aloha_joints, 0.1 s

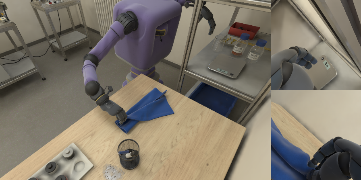R joints -16 57 43 83 91 -47 -39, 428 -672 940, 41 0 -91, 91 -1 41, 0, tips 17 30 106, 26 44 107, 7 44 107. L joints 120 6 -83 94 77 -96 87, 469 -47 1176, 0 0 -100, -100 0 0, 83, tips 17 11 104, 26 -92 107, 7 -92 107. Torso joints 325. Camera 771 -931 1553, -49 52 -70, 74 67 -3
[2.102, 0.100, -1.451, 1.645, 1.350, -1.682, 1.520, 1.00, 0.017, 0.011, 0.104, 0.026, -0.092, 0.107, 0.007, -0.092, 0.107, -0.283, 0.997, 0.746, 1.446, 1.595, -0.829, -0.672, 0.00, 0.017, 0.030, 0.106, 0.026, 0.044, 0.107, 0.007, 0.044, 0.107, 0.325]

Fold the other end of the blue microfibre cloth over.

[2.102, 0.100, -1.451, 1.644, 1.349, -1.682, 1.519, 1.00, 0.017, 0.011, 0.104, 0.026, -0.092, 0.107, 0.007, -0.092, 0.107, -0.174, 1.082, 0.614, 1.397, 1.589, -0.793, -0.611, 0.00, 0.021, 0.058, 0.093, 0.026, 0.025, 0.095, 0.007, 0.033, 0.101, 0.325]
